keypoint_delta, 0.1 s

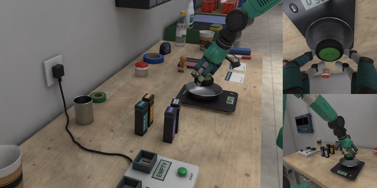R 232 389 943, -34 90 27, -62 0 -78, 66, tips 18 -41 147, 18 41 147, -18 22 144, -18 -22 144. Camera 484, 1 44 90, 100 -1 0

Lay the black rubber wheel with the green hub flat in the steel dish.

R500502500492500488510500512t500507500i500489498m500509502r500492502
